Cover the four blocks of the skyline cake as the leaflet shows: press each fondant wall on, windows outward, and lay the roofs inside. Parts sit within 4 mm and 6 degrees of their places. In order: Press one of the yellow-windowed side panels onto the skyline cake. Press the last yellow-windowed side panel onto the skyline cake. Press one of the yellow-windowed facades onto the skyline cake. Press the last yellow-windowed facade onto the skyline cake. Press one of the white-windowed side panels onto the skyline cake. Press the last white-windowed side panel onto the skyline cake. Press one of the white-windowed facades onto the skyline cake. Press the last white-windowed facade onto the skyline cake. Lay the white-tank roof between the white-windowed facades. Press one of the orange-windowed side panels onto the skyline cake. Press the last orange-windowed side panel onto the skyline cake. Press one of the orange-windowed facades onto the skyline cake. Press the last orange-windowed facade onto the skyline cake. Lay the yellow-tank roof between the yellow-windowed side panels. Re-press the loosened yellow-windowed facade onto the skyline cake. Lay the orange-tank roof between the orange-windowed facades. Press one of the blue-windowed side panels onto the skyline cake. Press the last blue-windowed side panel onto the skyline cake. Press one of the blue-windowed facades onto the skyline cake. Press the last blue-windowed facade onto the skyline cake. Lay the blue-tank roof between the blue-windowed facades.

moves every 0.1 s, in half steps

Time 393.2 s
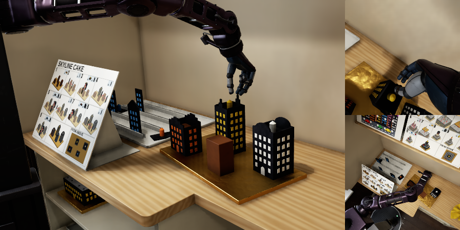C518 R539573526478597486584526548016t513525604i520553605m505554605r492533555l482533550e480500483

R497534501
R496524500
R496512500
hold
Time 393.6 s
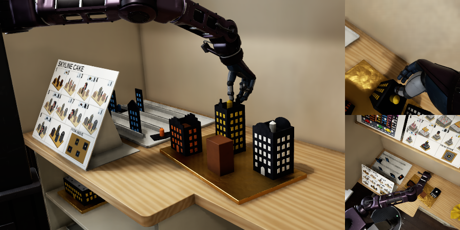C518 R539578526478597486584526548016t513525604i520553605m505554605r492533555l482533550e480504484

hold
hold
R496498500
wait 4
R497504501
R497510501
R497512503
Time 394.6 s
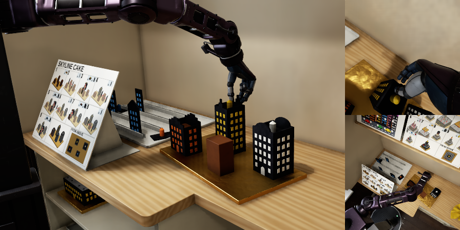C518 R540579526478597486584526548016t513525604i520553605m505554605r492533555l482533550e480505484

R497510503
R496506500
R496504500
hold
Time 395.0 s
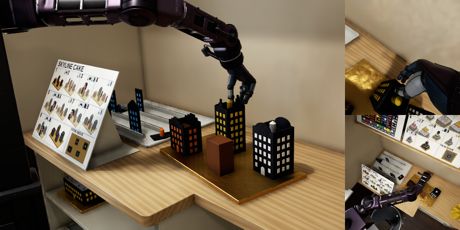C518 R539581526478597486584526548016t513525604i520553605m505554605r492533555l482533550e480506485

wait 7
R495498502
hold
hold
hold
R497498501
Rt500504500i500495500m500495500
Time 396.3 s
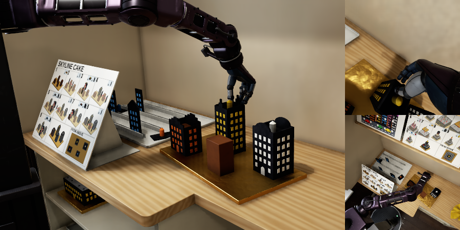C518 R539581526478597486584526548016t513525604i520553605m505554605r492533555l482533550e480506485

hold
Rt500504500i500494500m500495500
Rt500504500i500494500m500494500
Rt500504500i500494500m500495500
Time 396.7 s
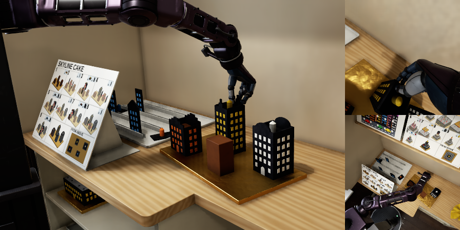C518 R539581526478597486584526548006t513529604i520548606m506548605r492533555l482533550e480506485

Rt500504500i500495500m500494500
Rt500503499i499498499m500499499
Rt500506498i499497498m499498498r500501498l501500499
Ri499497498r500500497l501500498
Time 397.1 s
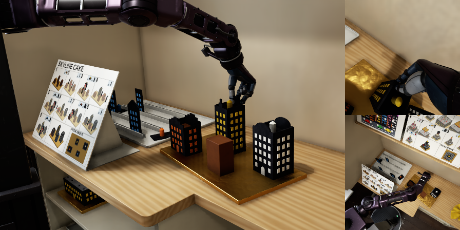C518 R540581526478597486584526548002t513530605i520544606m505545605r492534555l482533550e480506485

Rt501507498i500498499
Rr500500498l500500498
Rr500500498l500500498
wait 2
R496498500i499499499r500501499l500501499
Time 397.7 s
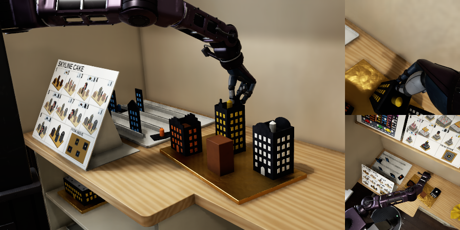C518 R540581526478597486584526548001t513530605i520543606m505544605r492533551l482533546e480506485

R497496501
R497492501
R497486501
R497482501
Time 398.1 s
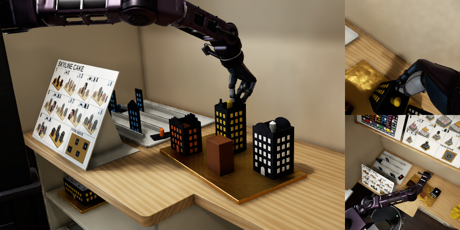C518 R540579526478597486584526548001t513530605i519543606m505545605r492534550l482534545e480506485

R497482501
R497486503
R496494500
R496502500
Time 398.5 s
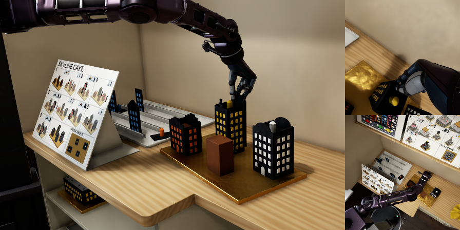C518 R540578526478597486584526548001t512530605i519543606m505545605r492534550l482534545e480504485

R496508500
R495508502
R496508500t500506498i500499499m500499500r499501499
R497506501
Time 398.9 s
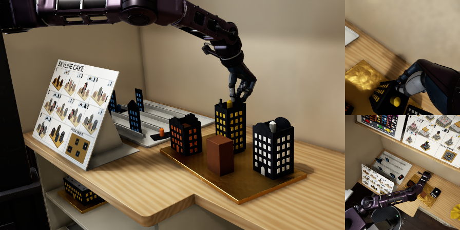C518 R540579526478597486584526548001t512530605i519543606m505545605r492535550l482534545e480505485

R497504501
hold
R496500500
hold
Rt502507498i500500499
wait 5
R496496500
